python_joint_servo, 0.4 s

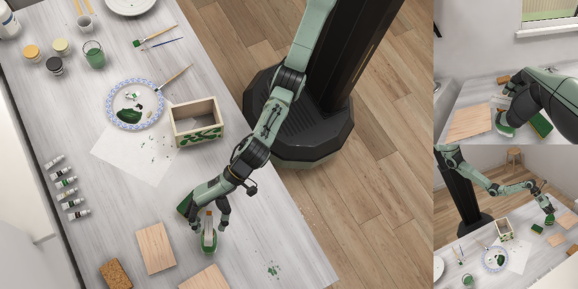R joints -39 47 71 -21 -71 77, 760 494 215, 28 57 -77, 90 -44 0, 48, tips 20 22 149, 27 89 150, 5 89 150, -16 90 146. Torso joints 546. Camera 878 745 1510, -18 -33 -92, -89 45 1
arm.servo_j([-0.681, 0.822, 1.245, -0.362, -1.233, 1.349])
arm.gripper.move(0.048)
arm.move_thumb(0.020, 0.022, 0.149)
arm.move_index(0.027, 0.089, 0.150)
arm.move_middle(0.005, 0.089, 0.150)
arm.move_ring(-0.016, 0.090, 0.146)
torso.move(0.546)

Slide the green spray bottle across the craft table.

arm.servo_j([-0.692, 0.852, 1.166, -0.381, -1.187, 1.383])
arm.gripper.move(0.039)
arm.move_thumb(0.020, 0.024, 0.149)
arm.move_index(0.027, 0.088, 0.150)
arm.move_middle(0.004, 0.088, 0.150)
arm.move_ring(-0.016, 0.088, 0.146)
